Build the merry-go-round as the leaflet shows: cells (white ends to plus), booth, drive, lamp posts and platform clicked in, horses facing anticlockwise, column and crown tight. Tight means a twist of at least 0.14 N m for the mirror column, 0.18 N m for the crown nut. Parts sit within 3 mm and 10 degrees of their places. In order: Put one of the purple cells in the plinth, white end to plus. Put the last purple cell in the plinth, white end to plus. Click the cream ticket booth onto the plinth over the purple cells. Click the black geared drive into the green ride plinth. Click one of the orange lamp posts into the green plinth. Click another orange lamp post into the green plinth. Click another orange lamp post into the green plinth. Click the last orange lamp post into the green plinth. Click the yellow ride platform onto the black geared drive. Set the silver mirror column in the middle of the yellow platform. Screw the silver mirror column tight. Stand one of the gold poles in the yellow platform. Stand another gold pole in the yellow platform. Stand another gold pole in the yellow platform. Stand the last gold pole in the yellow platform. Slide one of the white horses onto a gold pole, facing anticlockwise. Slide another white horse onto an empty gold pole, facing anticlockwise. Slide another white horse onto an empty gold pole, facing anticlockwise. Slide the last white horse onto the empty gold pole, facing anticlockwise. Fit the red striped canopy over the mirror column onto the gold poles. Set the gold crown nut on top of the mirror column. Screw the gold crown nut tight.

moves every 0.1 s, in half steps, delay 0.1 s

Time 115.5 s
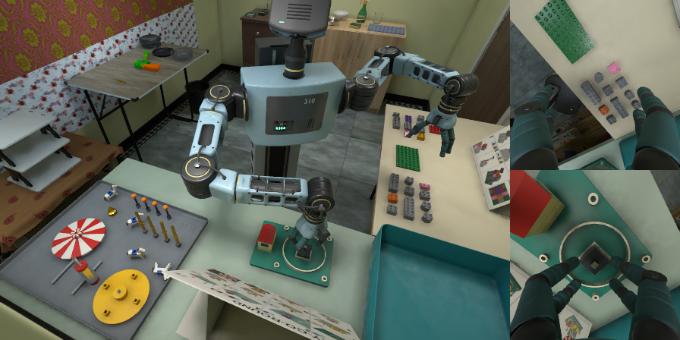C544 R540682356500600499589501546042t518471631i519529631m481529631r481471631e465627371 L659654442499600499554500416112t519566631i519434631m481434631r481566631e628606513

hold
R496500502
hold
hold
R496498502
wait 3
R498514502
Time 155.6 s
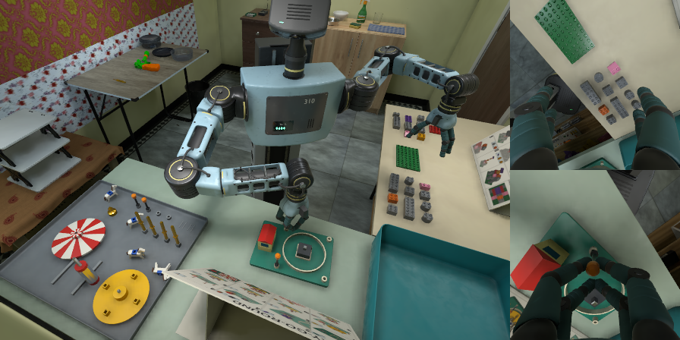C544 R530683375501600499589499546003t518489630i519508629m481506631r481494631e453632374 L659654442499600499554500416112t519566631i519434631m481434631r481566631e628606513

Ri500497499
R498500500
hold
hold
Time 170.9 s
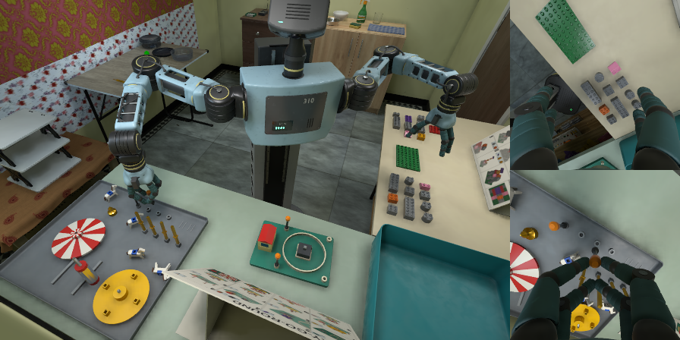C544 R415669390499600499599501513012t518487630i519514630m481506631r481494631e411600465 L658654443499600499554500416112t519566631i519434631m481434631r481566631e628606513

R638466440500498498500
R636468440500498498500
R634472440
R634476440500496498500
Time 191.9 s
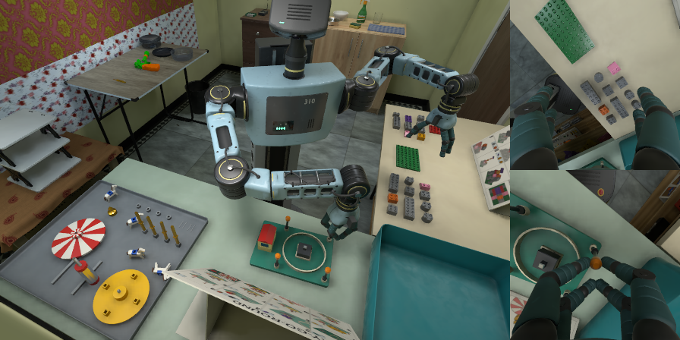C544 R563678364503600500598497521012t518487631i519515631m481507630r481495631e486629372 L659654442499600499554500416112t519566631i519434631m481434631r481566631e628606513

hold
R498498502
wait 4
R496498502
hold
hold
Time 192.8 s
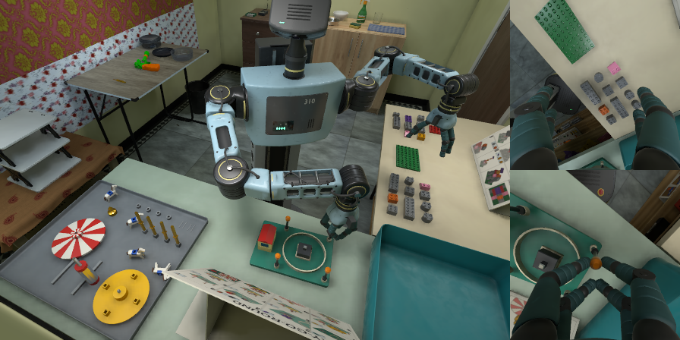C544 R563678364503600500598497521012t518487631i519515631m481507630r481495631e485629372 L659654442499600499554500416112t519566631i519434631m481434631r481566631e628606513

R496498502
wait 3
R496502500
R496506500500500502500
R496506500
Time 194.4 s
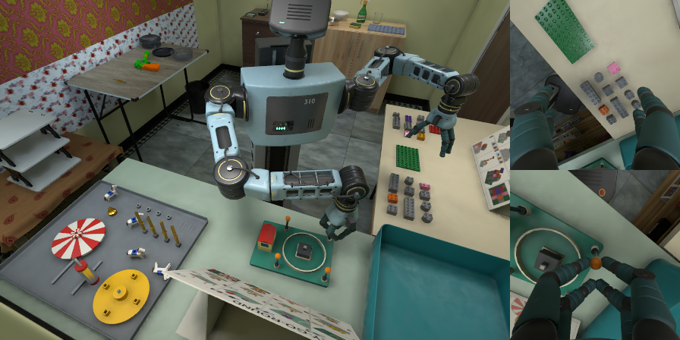C544 R562679364502600500598498521012t518487631i519515631m481507630r481495631e485629372 L659654442499600499554500416112t519566631i519434631m481434631r481566631e628606513

R498506500
R498508500
R496508500
R496508500
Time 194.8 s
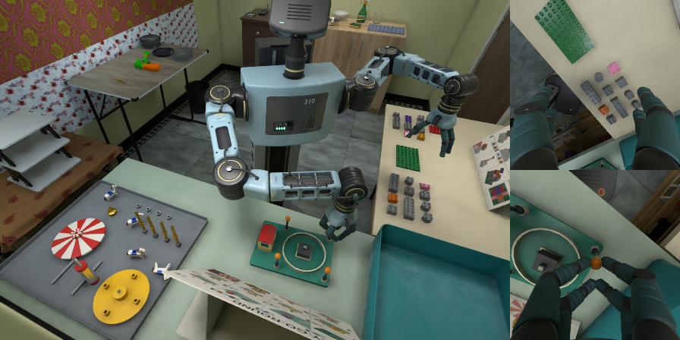C544 R562680364503600500598497521012t518487631i519515631m481507630r481495631e485630372 L659654442499600499554500416112t519566631i519434631m481434631r481566631e628606513

hold
hold
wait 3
R496502502
R496504502
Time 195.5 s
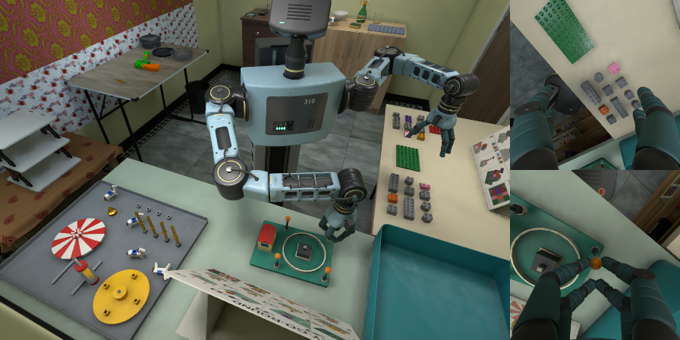C544 R562681364503600500598497521012t518487631i519515631m481507630r481495631e485630372 L659654442499600499554500416112t519566631i519434631m481434631r481566631e628606513

R498506502
R498506502
R498508502
hold
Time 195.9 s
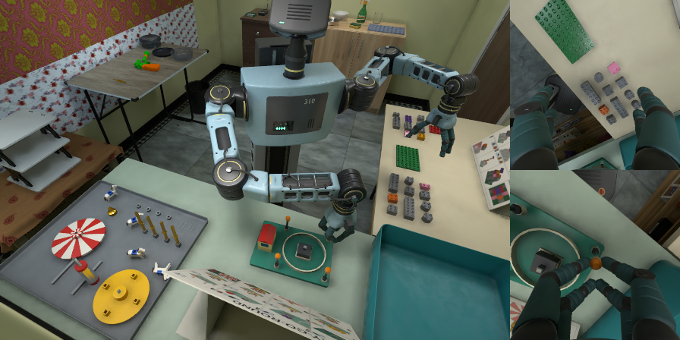C544 R562682364503600500598497521012t518488630i519515630m481507630r481495631e485631372 L659654442499600499554500416112t519566631i519434631m481434631r481566631e628606513

hold
R498498500
hold
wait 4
R498498502
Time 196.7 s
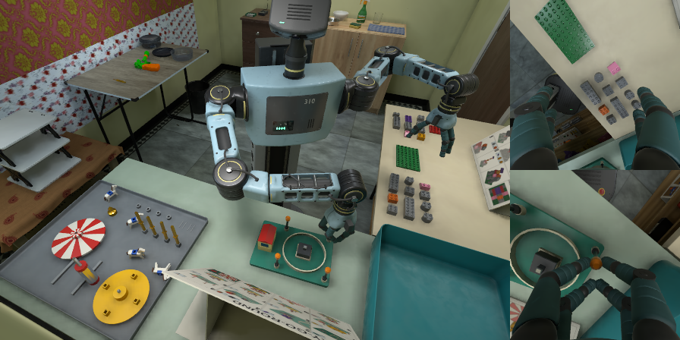C544 R562682364503600500598497521012t518488630i519515630m481507630r481495631e485631372 L659654442499600499554500416112t519566631i519434631m481434631r481566631e628606513

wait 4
R496496502
hold
hold
hold
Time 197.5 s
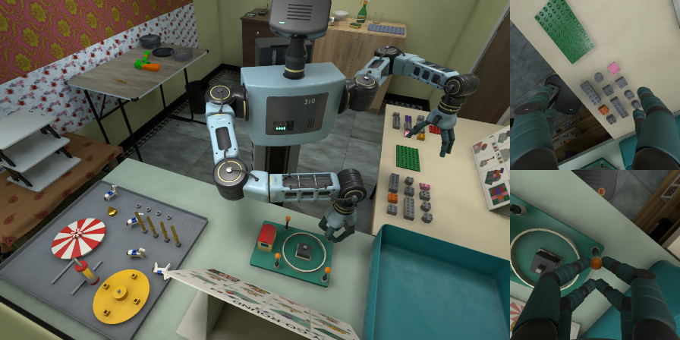C544 R562682364503600500598497521012t518488630i519516631m481507630r481495631e485631372 L659654442499600499554500416112t519566631i519434631m481434631r481566631e628606513

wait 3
Rt500502500i500496499m500497499r500504499
Rt500499500i500499500m500499500r500499500
Rt500498500i500502500m500502500r500498500
Rt500496500i500504500m500504500r500496500
Rt500489500i500511500m500514500r500484500
R498498502t500489500i500514499m500517500r500482500
Ri500508500r500484500
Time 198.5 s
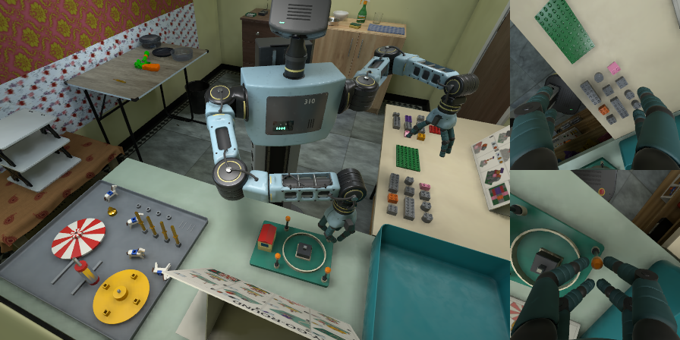C544 R562681364503600500598497521022t518483631i519521631m481512631r481490631e484631372 L659654442499600499554500416112t519566631i519434631m481434631r481566631e628606513

Rt500496500i500501500
hold
hold
hold
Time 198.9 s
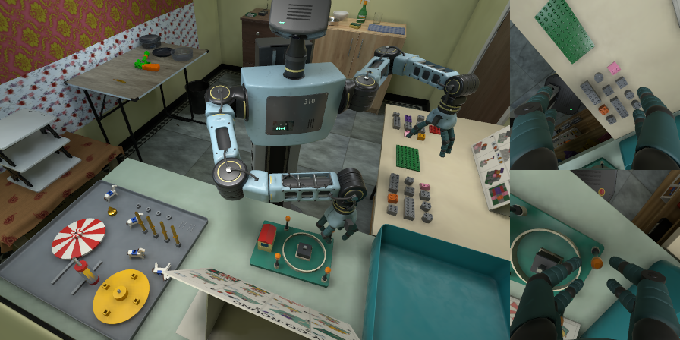C544 R562681364503600500598497521036t518474631i519527631m481526631r481474631e484631372 L659654442499600499554500416112t519566631i519434631m481434631r481566631e628606513

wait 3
R498482502
R494466502
R480456501
R458456501
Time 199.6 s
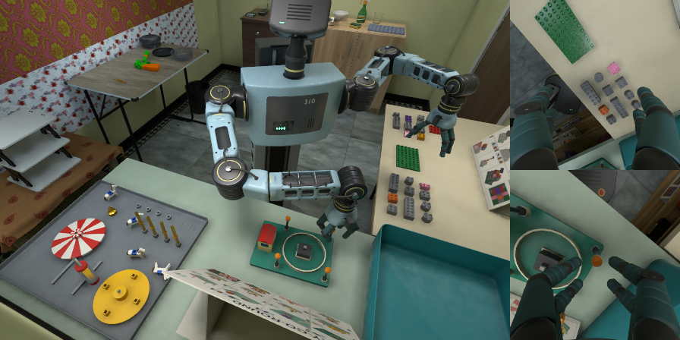C544 R562678364503600500598497521036t518474631i519526631m481526631r481474631e484630372 L659654442499600499554500416112t519566631i519434631m481434631r481566631e628606513

R424460497
R391464494
R367472491500502502500
R355478492
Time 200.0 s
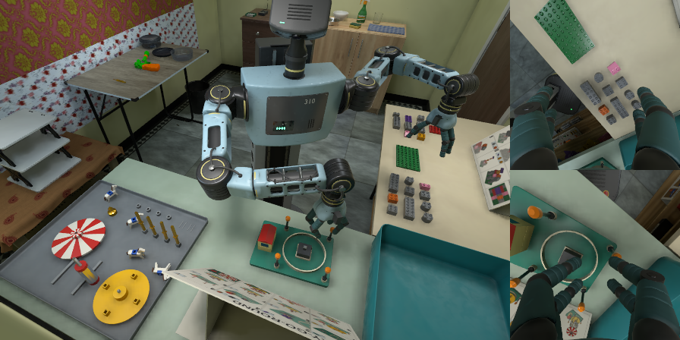C544 R550672363504600500598497522036t518474631i519526631m481526631r481474631e475628371 L659654442499600499554500416112t519566631i519434631m481434631r481566631e628606513

R353482492500504502500
R353484492e368486533
R351486491500504504500
R351488487
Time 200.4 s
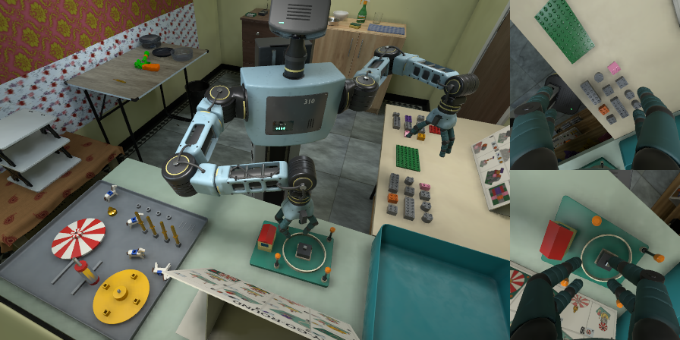C544 R527669361504600499598497520036t518474631i519526631m481526631r481474631e453628373 L659654442499600499554500416112t519566631i519434631m481434631r481566631e628606513

R348494483
R346498479502502504500
R346500475502504504500
R348500473
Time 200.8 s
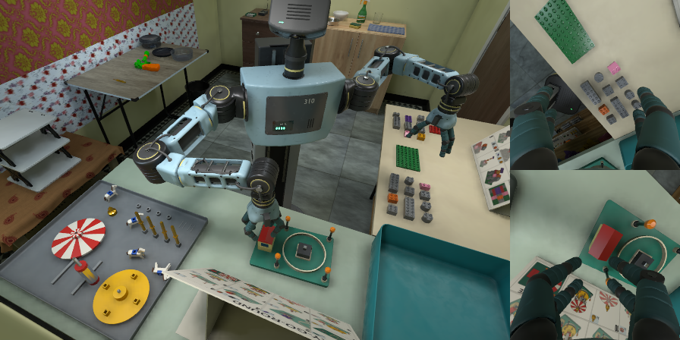C544 R503668357502600499598498519036t518474631i519526631m481526631r481474631e433625382 L659654442499600499554500416112t519566631i519434631m481434631r481566631e628606513

R350500471500504502500
R352500470
R353500468498504502500
R357502466
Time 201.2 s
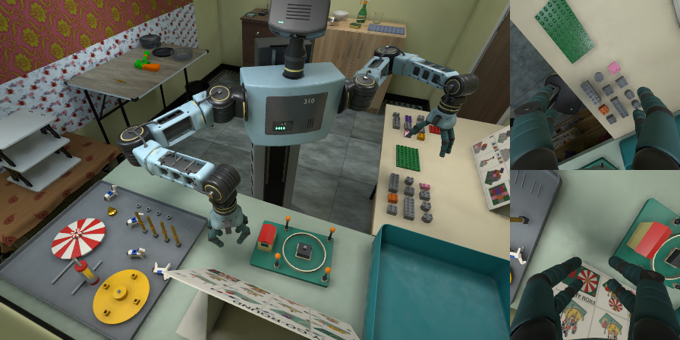C544 R479668352502600500599498517036t518474631i519526631m481526631r481474631e419621396 L659654442499600499554500416112t519566631i519434631m481434631r481566631e628606513

R361504460
R362506454500502502500
R362506452500504504500
R362508450
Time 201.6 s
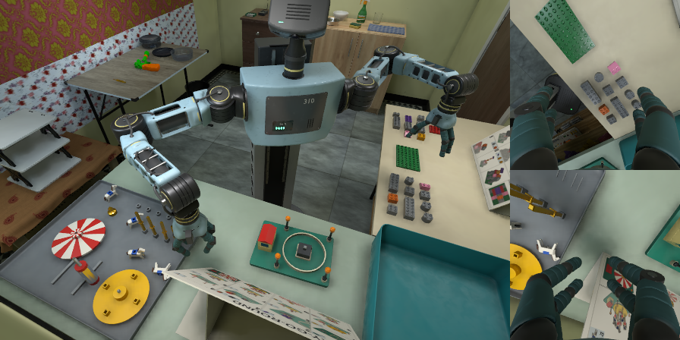C544 R457669345502600500599498515036t518474631i519526631m481526631r481474631e412618406 L659654443499600499554500416112t519566631i519434631m481434631r481566631e628606513

R362510450
R364512450498502502500
R364514448
R366518445498502502500e509500481
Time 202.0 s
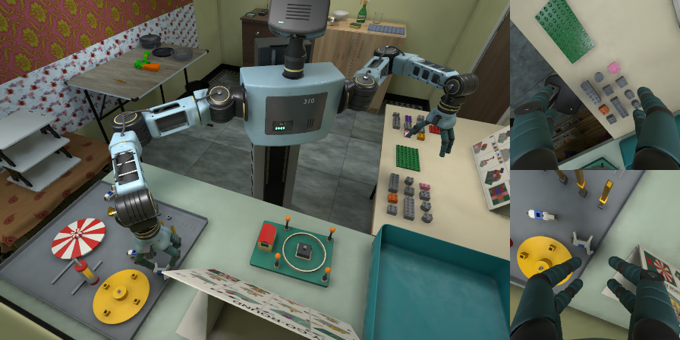C544 R435671336501600500599499514036t518474631i519526631m481526631r481474631e410617408 L659654442499600499554500416112t519566631i519434631m481434631r481566631e628606513

R366528443
R370536443498502504500
R394546453
R423552467
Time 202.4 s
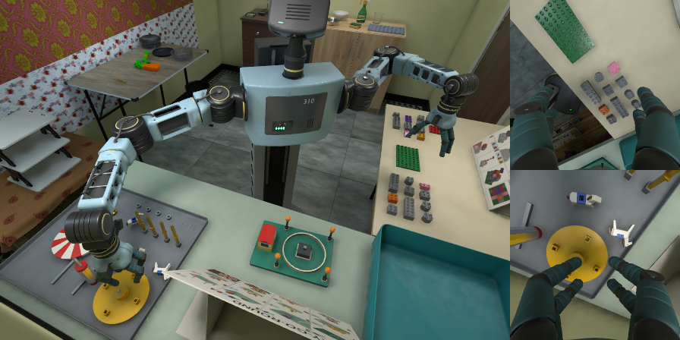C544 R414675326501600500599499513036t518474631i519526631m481526631r481474631e413618403 L658654442499600499554500416112t519566631i519434631m481434631r481566631e628606513

R455550483
R477542494
R492528499
R498516500
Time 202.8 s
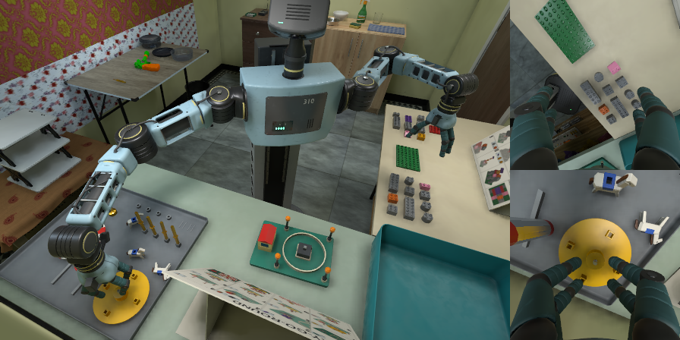C544 R406683323500600500599500513036t518474631i519526631m481526631r481474631e417621398 L658654442499600499554500416112t519566631i519434631m481434631r481566631e628606513

hold
hold
hold
hold
hold
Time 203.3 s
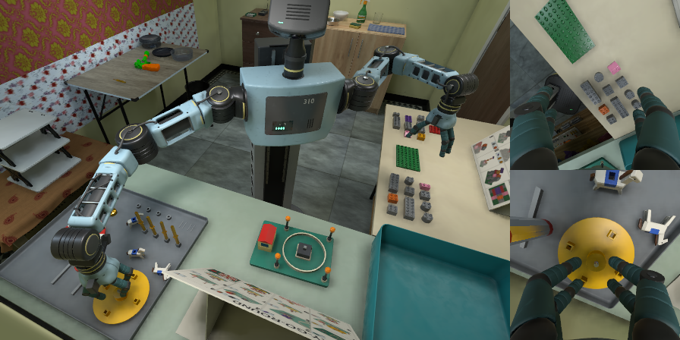C544 R406684323500600499599500513036t518474631i519526631m481526631r481474631e417622398 L658654442499600499554500416112t519566631i519434631m481434631r481566631e628606513

hold
hold
R502498502
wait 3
R502512506498502500500
R505526508
R505542508498502498500
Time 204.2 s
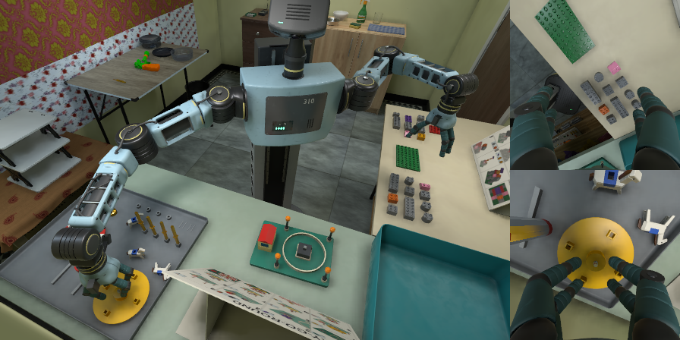C544 R406685323500600499599501513036t518474631i519526631m481526631r481474631e417622398 L658654442499600499554500416112t519566631i519434631m481434631r481566631e628606513

R504546504
R502540500
R502530500
R500516500
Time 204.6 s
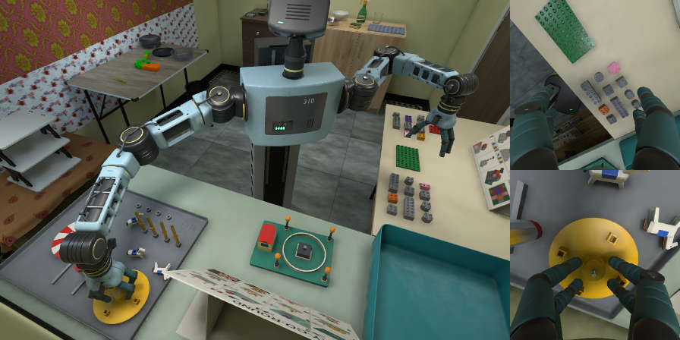C544 R407692323500600498599500512036t518474631i519526631m481526631r481474631e417624399 L658654442499600499554500416112t519566631i519434631m481434631r481566631e628606513

hold
R500502502
hold
hold
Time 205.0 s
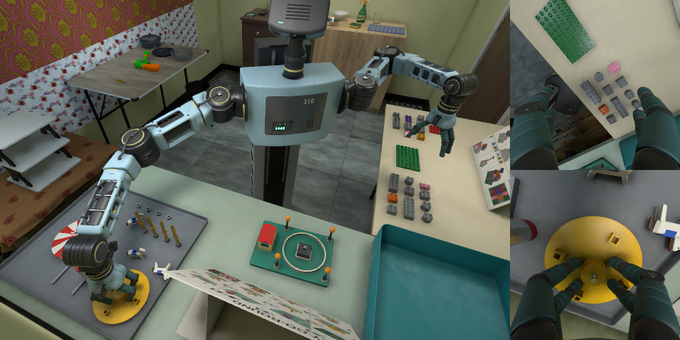C544 R407694323501600498599500512036t518474631i519526631m481526631r481474631e417625398 L658654442499600499554500416112t519566631i519434631m481434631r481566631e628606513

hold
Rt500504500i500495500m500495500r500506500
hold
Rt500504500i500495500
Rt500504500i500495500m500496500r500506500
